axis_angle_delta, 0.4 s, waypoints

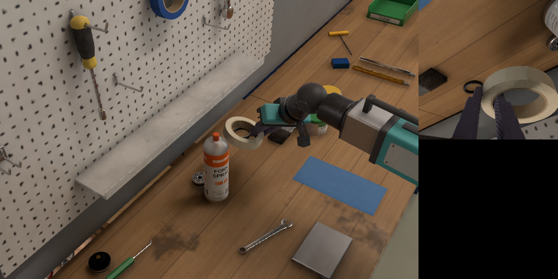R 786 -109 1026, 59 -19 -78, 59 76 27, 20. Camera 290 807 1890, 45 -61 -65, -82 -58 -2

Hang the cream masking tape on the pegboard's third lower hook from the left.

position: -3.2 0.4 10.0; rotation: 0.41 -0.37 -0.83 31.8; gripper: 0.0
